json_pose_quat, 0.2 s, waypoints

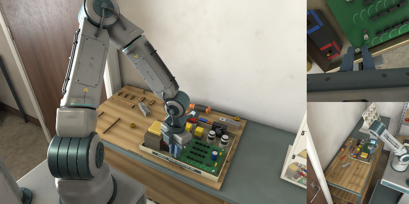R 377 -108 45, 0 0 -100, -29 -96 0, 16. Base. Camera -158 -390 702, 67 47 -57, 56 -83 -2
{"arm": {"position": [0.377, -0.108, 0.045], "rotation": [0.001, -0.989, 0.149, 0.002], "gripper": 0.016}, "base": [0.000, 0.000, 0.000]}

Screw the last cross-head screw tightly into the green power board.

{"arm": {"position": [0.378, -0.108, 0.048], "rotation": [0.001, -0.994, -0.108, 0.002]}}
